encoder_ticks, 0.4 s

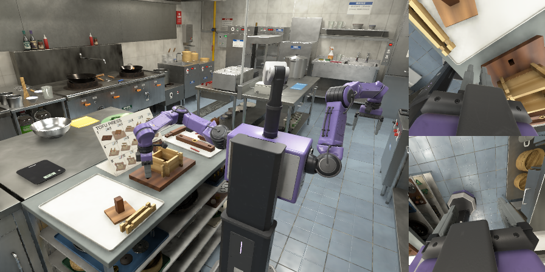R joints 153 -7 -29 77 49 -99 4, 528 -363 298, 0 0 -100, 0 -100 0, 94. L joints 125 74 -132 116 116 -114 -20, -223 475 139, 1 -1 -100, 69 72 0, 18. Torso joints 680. Base. Camera -963 -268 805, 78 46 -42, 52 -86 2
3791,1963,1717,2923,2610,917,2095,94,3468,2893,549,3372,3365,746,1818,18,680,0,0,2048

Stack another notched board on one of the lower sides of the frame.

3791,1963,1717,2922,2610,917,2096,94,3432,3100,559,3297,3538,644,2009,18,679,0,0,2048
